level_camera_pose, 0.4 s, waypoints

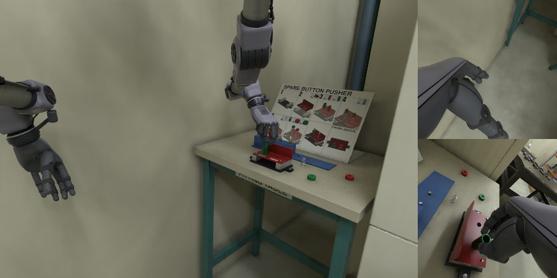R 226 307 947, 1 100 1, 48 0 -88, 14, tips 15 32 124, 22 61 125, 5 62 124, -12 43 55, -28 40 51. L -362 319 567, 40 79 -46, 12 -54 -83, 96, tips 15 12 123, 26 -105 124, 5 -106 125, -16 -106 122, -40 -102 103. Base. Camera 1253, 0 30 95, 100 -1 0
R556577487501600501548500412014t500500500i500500500m500500500r500500500l500500500 L409580392540579454512446417096t500500500i500500500m500500500r500500500l500500500 B500500500

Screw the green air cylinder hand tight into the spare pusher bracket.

R556577486500600500526500404018t500498500i500502500m500502500r500499501
